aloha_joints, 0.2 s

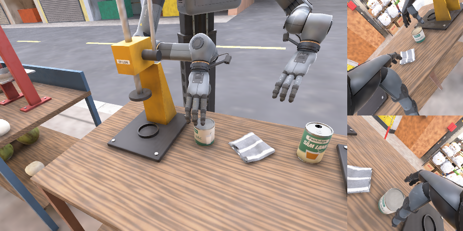R joints 3 32 -31 108 -7 -81 74, 521 -257 129, 1 -1 -100, 82 -58 1, 96, tips 16 -13 121, 29 106 123, 6 107 125, -18 107 121. L joints 29 38 -45 101 55 -61 -14, 545 74 143, -4 6 -100, -47 88 7, 96, tips 17 36 107, 32 -130 106, 6 -131 108, -20 -131 104. Torso joints 706. Camera 1048 -492 502, -81 20 -55, 30 95 -10
[0.508, 0.661, -0.777, 1.756, 0.965, -1.069, -0.237, 1.00, 0.017, 0.036, 0.107, 0.032, -0.130, 0.106, 0.006, -0.131, 0.108, -0.020, -0.131, 0.104, 0.057, 0.550, -0.544, 1.880, -0.131, -1.413, 1.286, 1.00, 0.016, -0.013, 0.121, 0.029, 0.106, 0.123, 0.006, 0.107, 0.125, -0.018, 0.107, 0.121, 0.706]

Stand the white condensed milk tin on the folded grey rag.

[0.509, 0.660, -0.778, 1.755, 0.965, -1.069, -0.237, 1.00, 0.017, 0.036, 0.106, 0.032, -0.130, 0.106, 0.006, -0.131, 0.108, -0.020, -0.131, 0.104, 0.053, 0.536, -0.561, 1.828, -0.152, -1.366, 1.306, 1.00, 0.016, -0.013, 0.122, 0.029, 0.106, 0.123, 0.006, 0.107, 0.125, -0.018, 0.107, 0.121, 0.706]
